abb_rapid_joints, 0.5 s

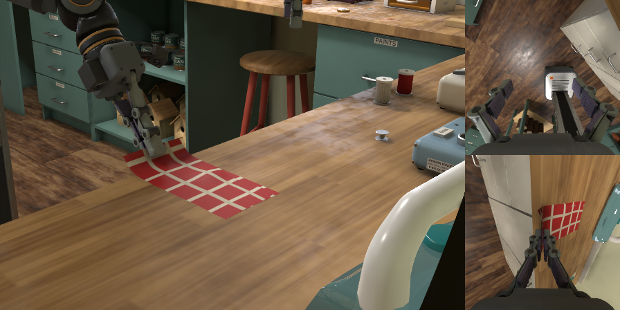R joints -45 -4 115 -41 -46 -26, 279 -308 24, 45 -45 -77, 54 -54 64, 2. L joints 22 0 78 0 -100 0, 531 216 98, 0 0 -100, 0 -100 0, 106. Torso joints 906. Camera 363 -1103 343, 3 92 -39, 100 -3 2
T_ROB_R: MoveAbsJ [-45.0,-3.6,115.2,-40.6,-45.9,-25.5], vmax, fine, tool0;
T_ROB_R: g_MoveTo 1.6;
T_ROB_L: MoveAbsJ [21.6,-0.1,78.0,-0.1,-99.7,-0.1], vmax, fine, tool0;
T_ROB_L: g_MoveTo 106.0;
Set_torso [905.6];

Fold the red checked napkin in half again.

T_ROB_R: MoveAbsJ [-43.3,2.4,118.1,-27.1,-54.0,-30.7], vmax, fine, tool0;
T_ROB_R: g_MoveTo 0.4;
T_ROB_L: MoveAbsJ [21.7,-0.1,77.9,-0.2,-99.6,0.0], vmax, fine, tool0;
